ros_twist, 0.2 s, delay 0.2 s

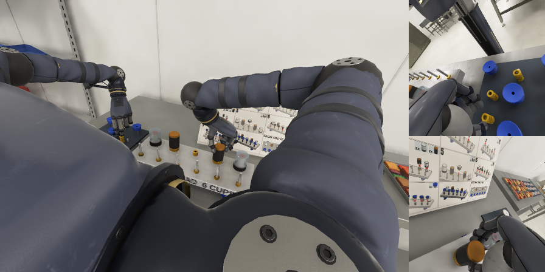R 521 -118 113, 0 1 -100, 57 -82 -1, 29, tips 8 24 124, 25 67 125, 7 69 126, -10 42 56, -22 42 51. L 538 305 57, 0 0 -100, 78 63 0, 24, tips 15 -27 124, 23 -66 126, 6 -66 125, -10 -40 66, -21 -39 59. Base. Camera 20 -189 489, 81 21 -55, 30 -95 8

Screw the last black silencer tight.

right_twist: {linear: {x: -0.003, y: 0.006, z: 0.003}, angular: {x: 0.01, y: 0.00, z: -1.34}}
right_gripper: {position: 0.011}
right_thumb: {thumb_x: 0.006, thumb_y: 0.002, thumb_z: -0.001}
right_index: {index_x: 0.000, index_y: 0.000, index_z: 0.000}
right_middle: {middle_x: 0.001, middle_y: 0.006, middle_z: 0.003}
right_ring: {ring_x: 0.000, ring_y: 0.000, ring_z: 0.000}
right_little: {little_x: 0.000, little_y: 0.000, little_z: 0.000}
left_twist: {linear: {x: -0.002, y: 0.001, z: 0.001}, angular: {x: 0.00, y: 0.00, z: 0.00}}
left_gripper: {position: 0.024}
left_thumb: {thumb_x: 0.000, thumb_y: 0.000, thumb_z: 0.000}
left_index: {index_x: 0.000, index_y: 0.000, index_z: 0.000}
left_middle: {middle_x: 0.000, middle_y: 0.000, middle_z: 0.000}
left_ring: {ring_x: 0.000, ring_y: 0.000, ring_z: 0.000}
left_little: {little_x: 0.000, little_y: 0.000, little_z: 0.000}
cmd_vel: {linear: {x: 0.000, y: 0.000}, angular: {z: 0.00}}
